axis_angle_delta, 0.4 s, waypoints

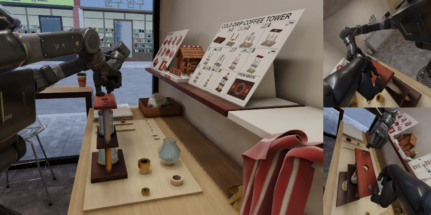R 440 -14 1107, 3 7 -100, 35 94 7, 11, tips 18 28 107, 17 66 108, 6 43 74, -10 41 66, -21 39 60. L 392 155 1104, -5 -30 -95, 17 94 -30, 2, tips 17 -34 107, 18 -58 108, 6 -44 68, -10 -42 60, -21 -41 54. Base. Camera 642 -770 1281, 0 96 -27, 100 1 2

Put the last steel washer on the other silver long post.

right position: 0.0 0.0 -0.1; rotation: -0.33 0.94 0.13 0.1; gripper: 1.1; thumb: 0.0 0.0 0.0; index: 0.0 0.0 0.0; middle: 0.0 0.0 0.0; ring: 0.0 0.0 -0.1; little: -0.1 0.0 -0.1
left position: 0.2 -1.5 -1.3; rotation: -0.98 0.19 0.03 1.3; gripper: 0.0; thumb: 0.0 -0.2 -0.1; index: 0.0 0.3 -0.1; middle: 0.0 0.0 -0.1; ring: 0.0 0.0 -0.1; little: 0.0 0.1 -0.1
base: 0.0 0.0 0.0
